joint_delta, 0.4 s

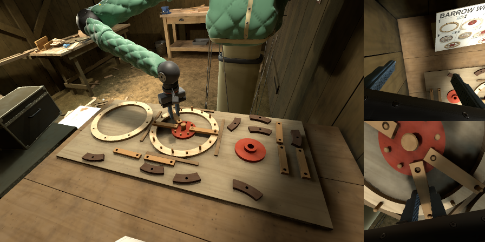R joints 70 51 -103 125 -118 75 28, 550 -181 45, 0 0 -100, 78 -63 0, 21. L joints 120 -23 128 82 66 63 119, 947 374 431, 20 2 -98, -24 -97 -7, 110. Torso joints 871. Camera 1092 141 531, -68 -36 -64, -40 91 -9

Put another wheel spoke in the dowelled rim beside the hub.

R495498498495494496499479
